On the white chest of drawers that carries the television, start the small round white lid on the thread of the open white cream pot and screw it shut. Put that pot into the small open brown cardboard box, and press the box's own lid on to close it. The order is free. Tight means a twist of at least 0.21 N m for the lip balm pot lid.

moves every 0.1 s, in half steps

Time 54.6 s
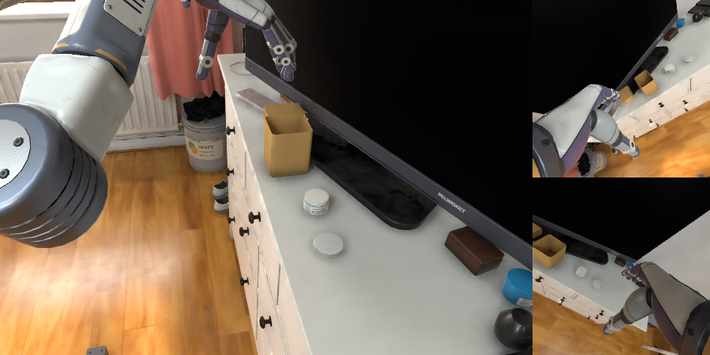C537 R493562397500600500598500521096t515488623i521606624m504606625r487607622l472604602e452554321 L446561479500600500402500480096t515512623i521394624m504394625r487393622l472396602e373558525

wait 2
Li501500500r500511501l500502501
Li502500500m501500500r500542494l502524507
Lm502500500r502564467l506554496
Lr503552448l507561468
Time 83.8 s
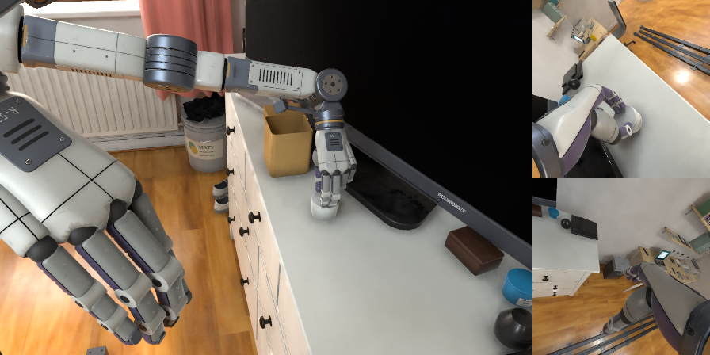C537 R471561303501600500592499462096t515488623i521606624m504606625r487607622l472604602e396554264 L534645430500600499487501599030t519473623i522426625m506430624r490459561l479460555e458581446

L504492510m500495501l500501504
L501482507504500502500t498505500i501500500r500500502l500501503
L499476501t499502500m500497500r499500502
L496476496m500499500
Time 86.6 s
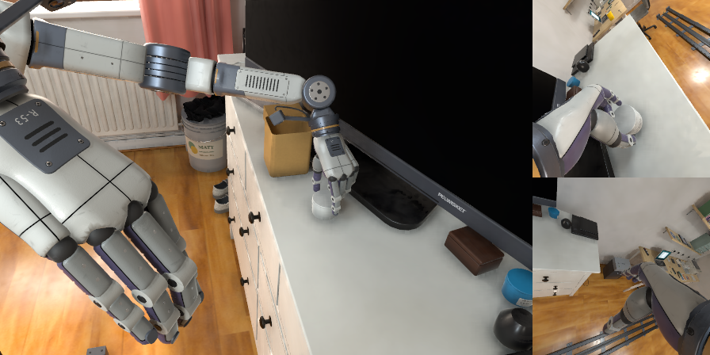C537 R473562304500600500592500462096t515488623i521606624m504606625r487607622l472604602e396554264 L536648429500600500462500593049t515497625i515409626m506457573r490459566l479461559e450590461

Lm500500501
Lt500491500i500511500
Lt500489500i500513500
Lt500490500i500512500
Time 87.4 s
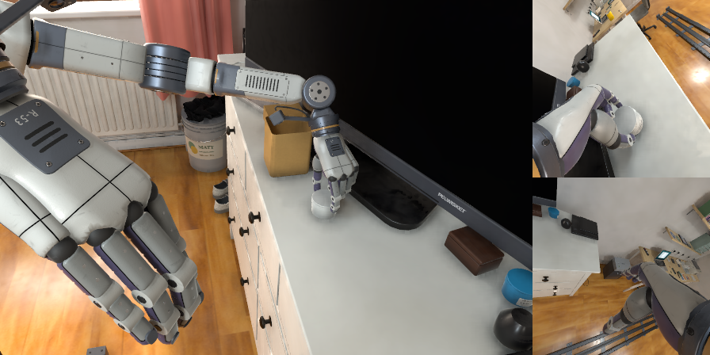C537 R473562304500600500592500462096t515488623i521606624m504606625r487607622l472604602e396554264 L536648429500600500462501593039t515492624i515420626m506457574r490460566l479461560e450590461

Lt501479498i502516497l501500497
Lm500500497r500500497
Lt501479498i501519497m500500497r500500497l501499497
Lm500500497
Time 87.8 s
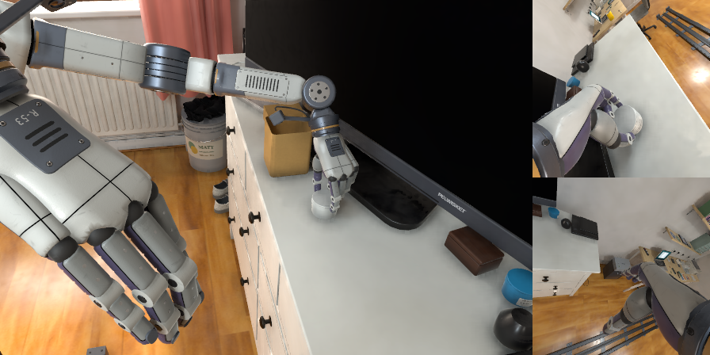C537 R473562304500600500592500462096t515488623i521606624m504606625r487607622l472604602e396554264 L536648429500600500462501593036t515490624i515421625m506457570r490460562l479461556e450590461

Lm500500497r500500497
Li502520497m500500497r500500497l500500498
L500498500
L498480504501494499500m500500497r500499497l500500498e493488525
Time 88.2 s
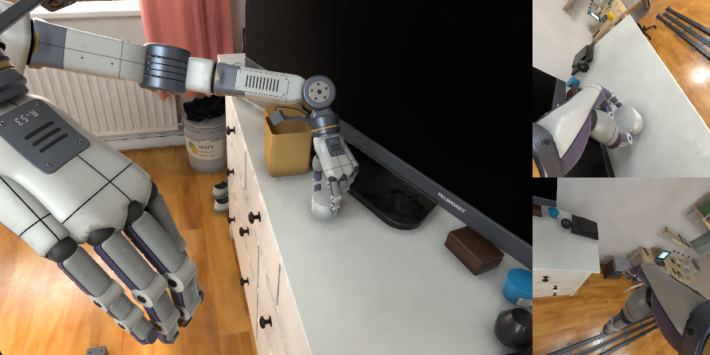C537 R473562304500600500592500462096t515488623i521606624m504606625r487607622l472604602e396554264 L536648429500600500462501593036t515489625i515420625m506456567r490460559l479460554e450590461

L497454508503486497500
L494424514506478495500
L491404517505474493500m500499498r499499499l500499499
L488394519505470493500
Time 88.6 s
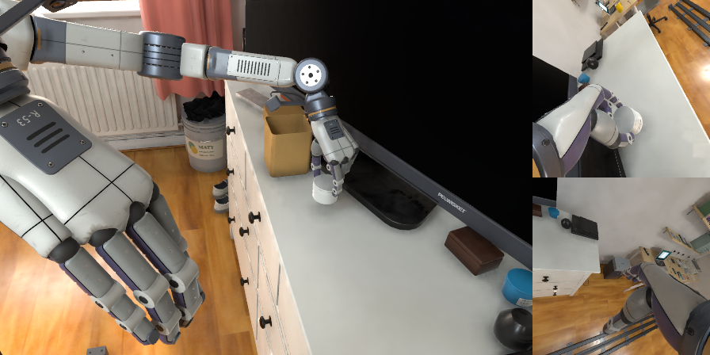C537 R473562304500600500592500462096t515488623i521606624m504606625r487607622l472604602e396554264 L535636432503600503451499587036t515489625i515421625m506456564r490459557l479460552e445585472

L488394522505468493500
L483402535506468492500m500499499r500499499l500499499
L478410550506468492500
L470430571505468493500
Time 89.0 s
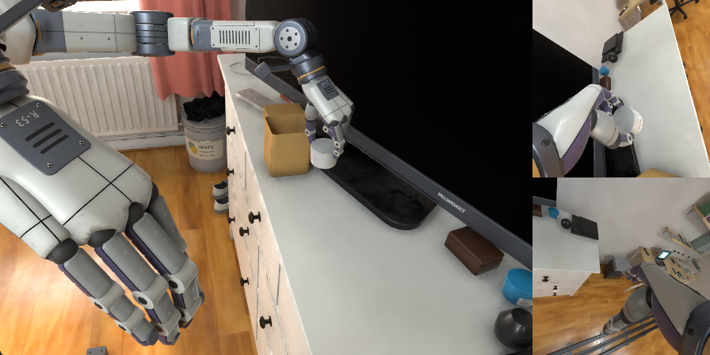C537 R473562304500600500592500462096t515488623i521606624m504606625r487607622l472604602e396554264 L532617438507599508434499575037t515489625i515421625m506455562r490458556l478458551e439578483

L463452586506470495500
L458476599506474495500
L457492600504478496500
L458502602503480497500
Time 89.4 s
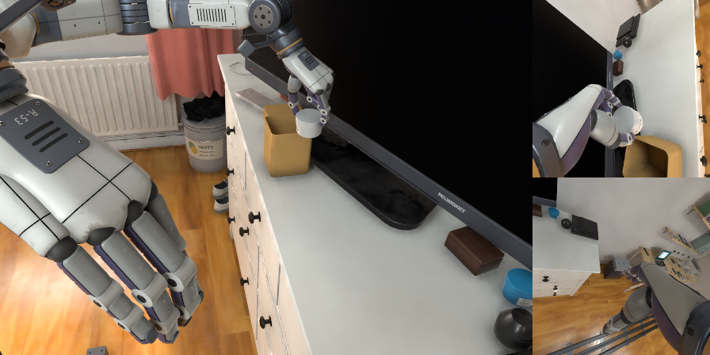C537 R473562304500600500592500462096t515488623i521606624m504606625r487607622l472604602e396554264 L526611453509599512423499563037t515489625i515421625m506455562r490458556l478458551e427570496

L458504602503482497500
L461504591503484497500
L469502572503488497500
L481500542501492499500t502480498r500499500
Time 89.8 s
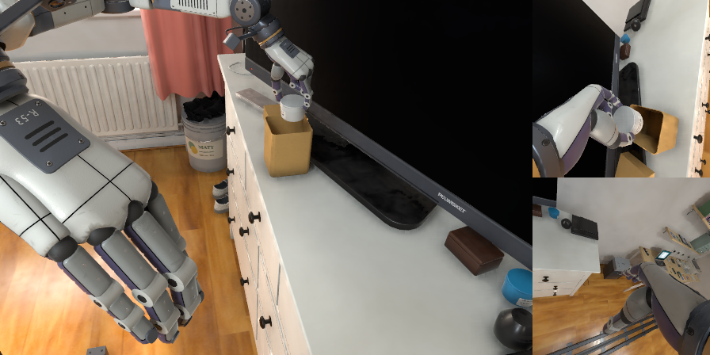C537 R473562304500600500592500462096t515488623i521606624m504606625r487607622l472604602e396554264 L517611473510598515415500553037t515489625i515421625m506455562r490458556l478458551e415560503

L492500518
hold
hold
hold
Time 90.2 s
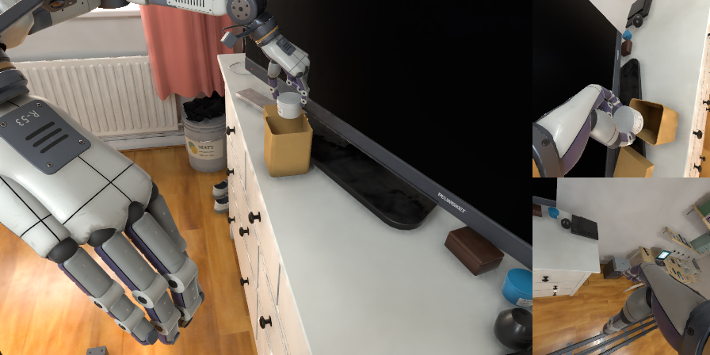C537 R473562304500600500592500462096t515488623i521606624m504606625r487607622l472604602e396554264 L516612475509598516415500552037t516489625i515421625m506455562r490457556l478458551e414558504

hold
hold
hold
hold
hold
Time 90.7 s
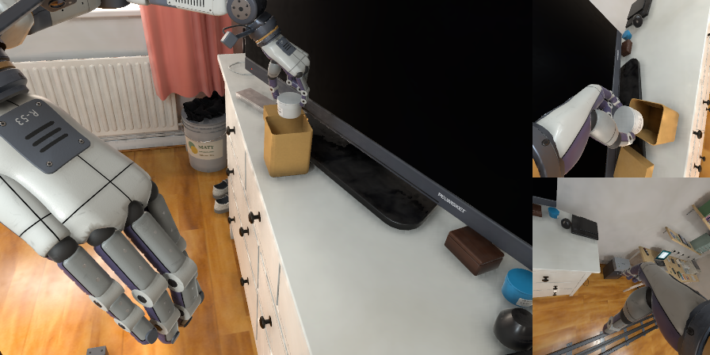C537 R473562304500600500592500462096t515488623i521606624m504606625r487607622l472604602e396554264 L516611475509598516415500552037t516489625i515421625m506455562r490457556l478458551e414558504

hold
hold
hold
hold
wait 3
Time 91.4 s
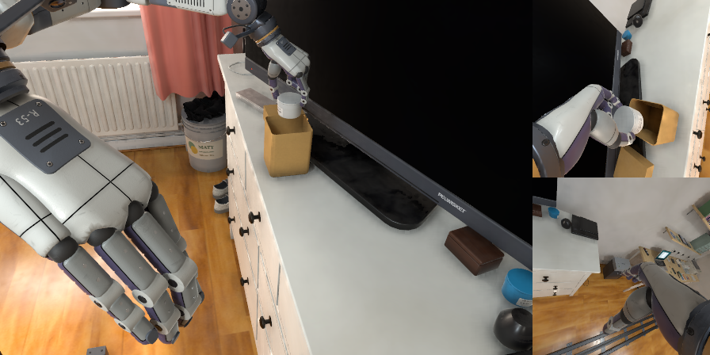C537 R473562304500600500592500462096t515488623i521606624m504606625r487607622l472604602e396554264 L516611475509598516415500552037t516489625i515421625m506455562r490457556l478458551e414558504

hold
hold
hold
hold
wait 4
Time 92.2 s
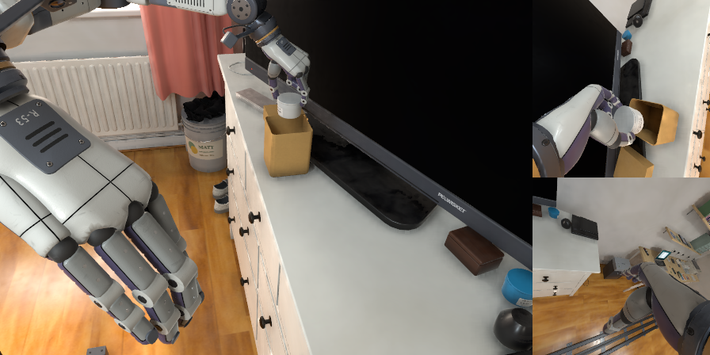C537 R473562304500600500592500462096t515488623i521606624m504606625r487607622l472604602e396554264 L516611475509598516415500552037t516489625i515421625m506455562r490457556l478458551e414558504

hold
hold
hold
hold
hold
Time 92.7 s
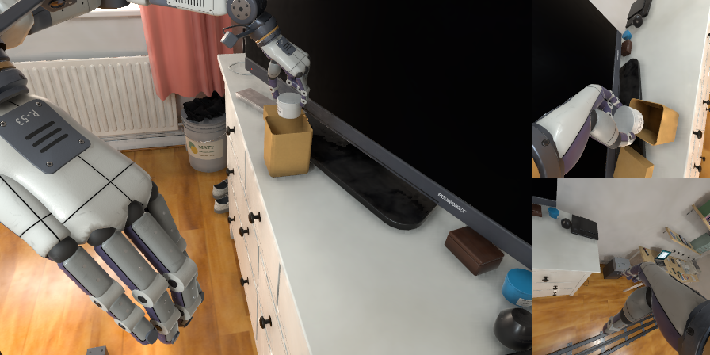C537 R473562304500600500592500462096t515488623i521606624m504606625r487607622l472604602e396554264 L516611475509598516415500552037t516489625i515421625m506455562r490457556l478458551e414558504

hold
hold
hold
hold
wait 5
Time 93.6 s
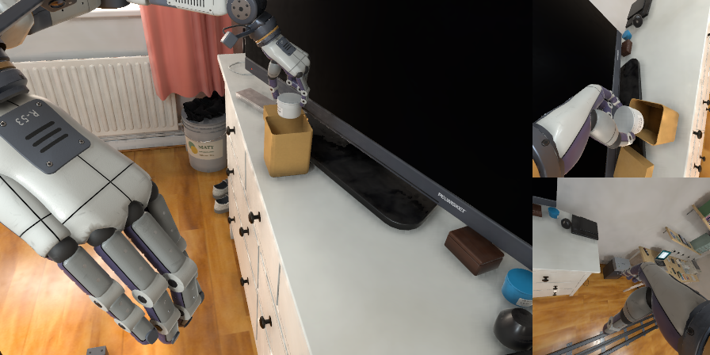C537 R473562304500600500592500462096t515488623i521606624m504606625r487607622l472604602e396554264 L516611475509598516415500552037t516489625i515421625m506455562r490457556l478458551e414558504

hold
hold
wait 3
L500514500
L503530500
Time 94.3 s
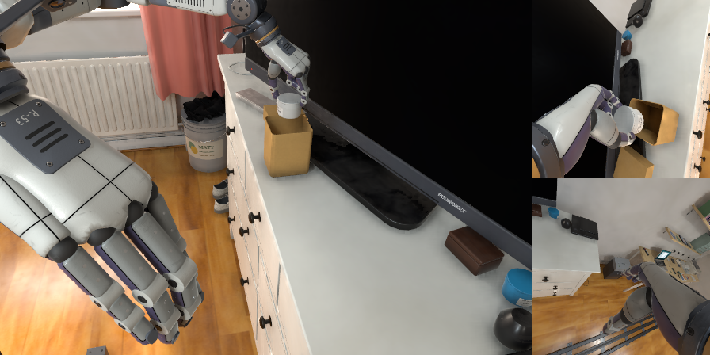C537 R473562304500600500592500462096t515488623i521606624m504606625r487607622l472604602e396554264 L516612475510598516415500552037t516489625i515421625m506455562r490457556l478458551e414558504

L501550499
L503560500
L500568500
L500568500
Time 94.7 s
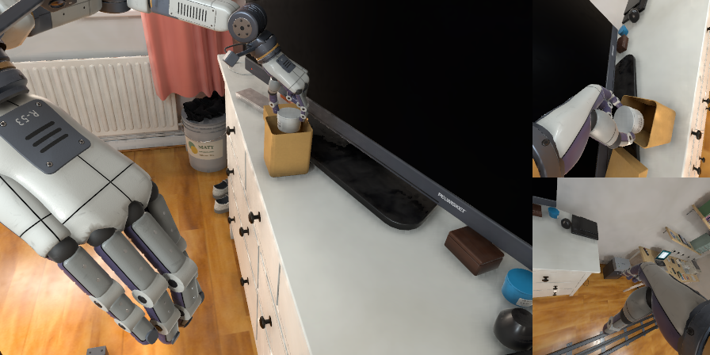C537 R473562304500600500592500462096t515488623i521606624m504606625r487607622l472604602e396554264 L517623475509598516415500552037t516489625i515421625m506455562r490457556l478458551e415560503

L499568499
L500568500501500499500
L500568500
L500568500
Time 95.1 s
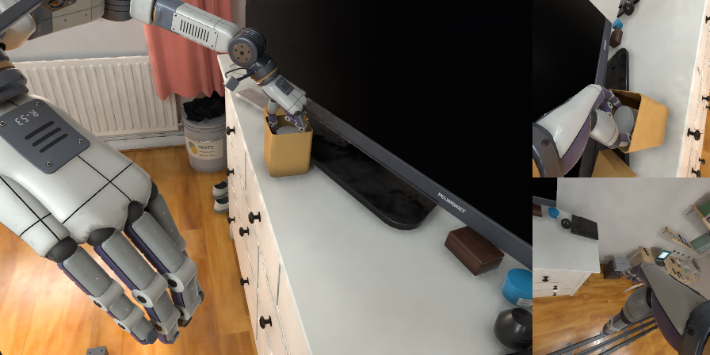C537 R473562304500600500592500462096t515488623i521606624m504606625r487607622l472604602e396554264 L517636475510598516415500552037t516489625i515421625m506455562r490457556l478458551e417564502

L500558500
L500548500
L500532500
L499522501
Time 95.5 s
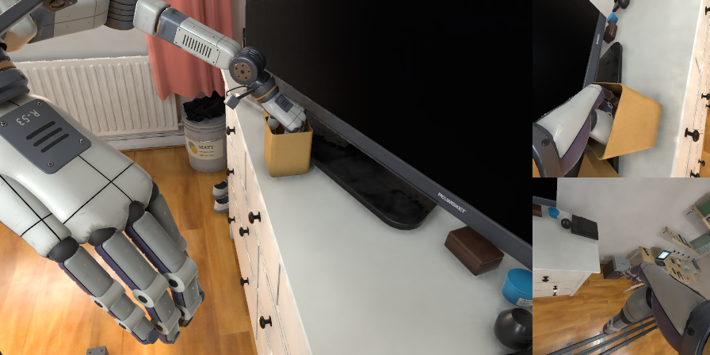C537 R473562304500600500592500462096t515488623i521606624m504606625r487607622l472604602e396554264 L517646475510598516415500552037t516489625i515421625m506455562r490457556l478458551e419568501

L500512500
hold
hold
hold
Lt500485499i501515498
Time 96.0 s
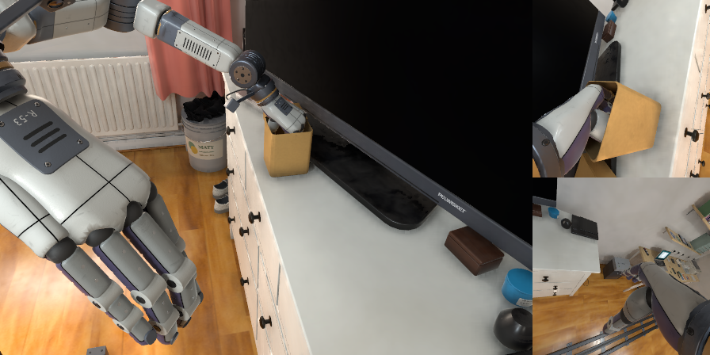C537 R473562304500600500592500462096t515488623i521606624m504606625r487607622l472604602e396554264 L517647475510598517415500552037t515489625i515421625m506455562r490457556l478458551e419569501

Lt500495500i500505500
Lt500501500i500499500
Lt500503500i500497500
Lt500503500i500497500
L499502501
Lt500502500
Lt500502500
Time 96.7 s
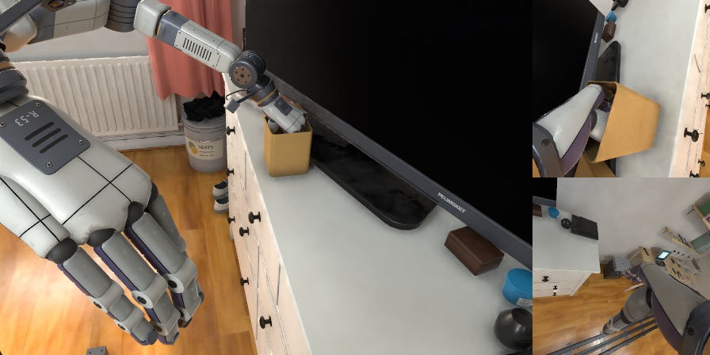C537 R473562304500600500592500462096t515488623i521606624m504606625r487607622l472604602e396554264 L517647475510598517415500552042t516493625i515417626m506455562r490457556l478458551e419569501

Lt500502500
hold
Lt500502500
hold
L500496500t500502499
L500486500
L500472500
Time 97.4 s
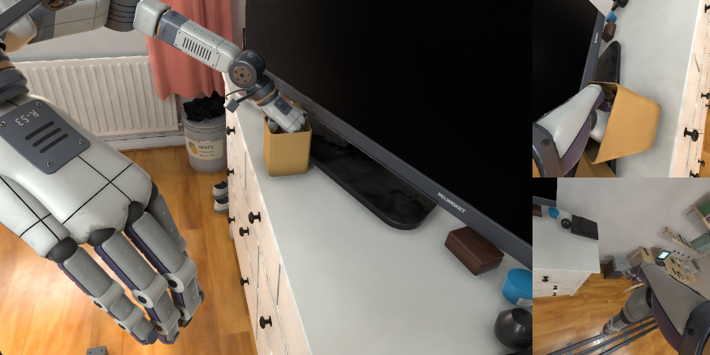C537 R473562304500600500592500462096t515488623i521606624m504606625r487607622l472604602e396554264 L517646475510598517415500552044t516495624i515417626m506455562r490457556l478458551e419568501

L500456500
L500438500t499500500
L500420500
L500406500t499499501
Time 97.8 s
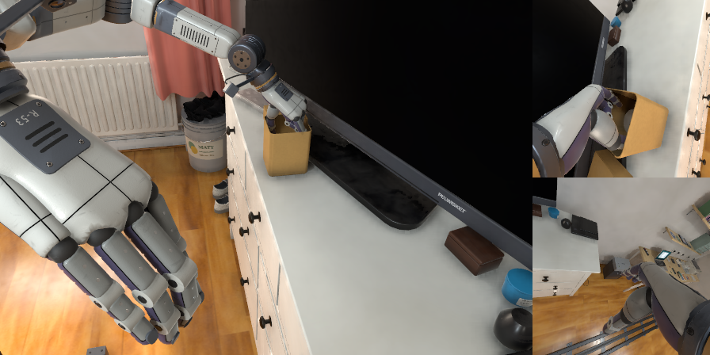C537 R473562304500600500592500462096t515488623i521606624m504606625r487607622l472604602e396554264 L517636475510598517415500552044t516495624i515417626m506455562r490457556l478458551e417564502

L500400500
L499410499t500497500i500498500m500501505r500500503l500501501
L500422500m500501506r500501504l501502505
L500448500m500500506r500504505l500501504
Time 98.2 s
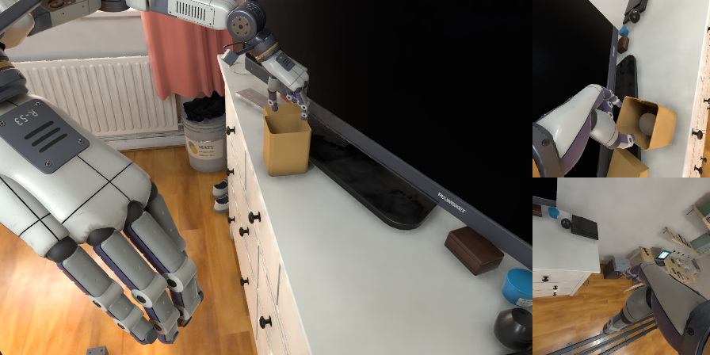C537 R473562304500600500592500462096t515488623i521606624m504606625r487607622l472604602e396554264 L516618475510598517415500552042t515492624i515416626m506456566r490457558l478459552e414559504

L501474501m500500506r500502505l500501503
L500494500m500501505r500500504l501502503
Lm500501504r500499503l501502503
Lr500500502
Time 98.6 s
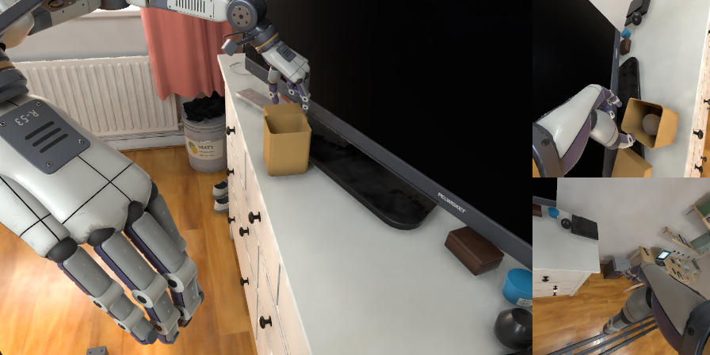C537 R473562304500600500592500462096t515488623i521606624m504606625r487607622l472604602e396554264 L517615475510598517415500552041t515492624i515415626m506456573r490459564l479462557e414559504

Lm500500501r500500502l500500501
Lt500502500i501497500m500500505l500499501
Lt500508501i503490501m499498522
Lt500515500i506483500m499477542l500499501
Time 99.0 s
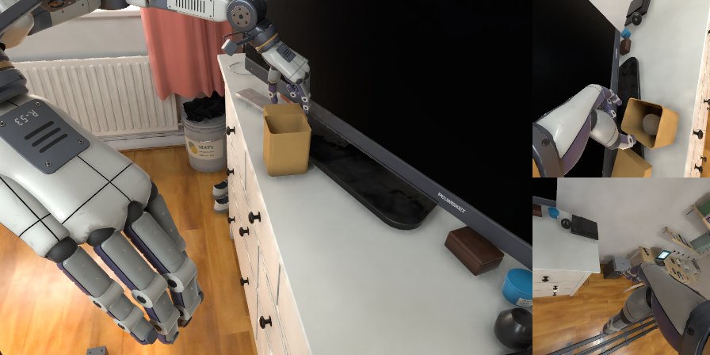C537 R473562304500600500592500462096t515488623i521606624m504606625r487607622l472604602e396554264 L516615475510598517415500552049t515497625i517408626m505457588r490459566l479461559e414559504

Lt500517499i506484499m500445545r500501500
Lt500513498i506490498m501446529
Lm501461509r500501500
Lm501482499
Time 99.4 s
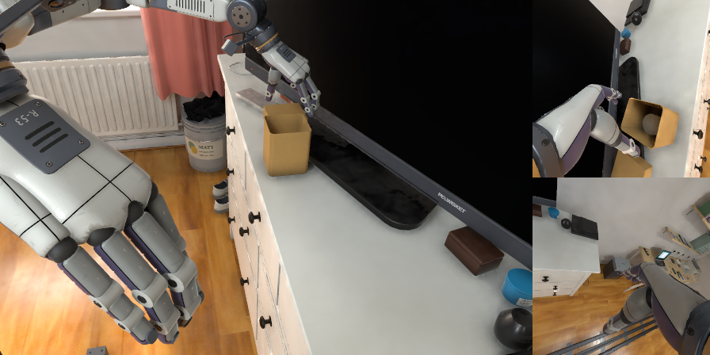C537 R473562304500600500592500462096t515488623i521606624m504606625r487607622l472604602e396554264 L516615475510598517415500552096t515512623i524394624m506399626r490460566l478461559e414559504

Lm500492499
L500500500499496499500
L494498505494482497500m500499500
L485496514489462494500
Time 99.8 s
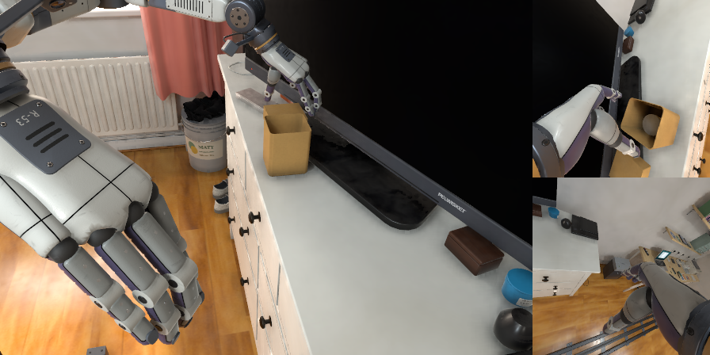C537 R473562304500600500592500462096t515488623i521606624m504606625r487607622l472604602e396554264 L516615475510598515411502546096t515513623i524394624m506394625r490460566l478461559e413558504

L475494520482442489500e460458515
L468494524478430488500e454456515
L467492526476424486500e457462513
L469494529476422486500
